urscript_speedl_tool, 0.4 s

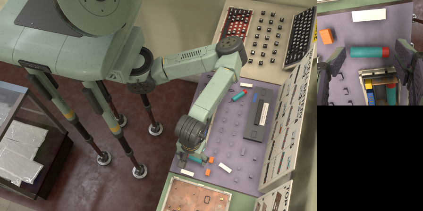R -19 1134 398, 0 100 0, -89 0 45, 74. Camera 1991, -11 87 47, 99 12 0

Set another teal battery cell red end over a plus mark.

speedl(in_tool([0.000, 0.000, 0.016, 0.00, 0.00, 0.00]), a=5)
rq_move(97)
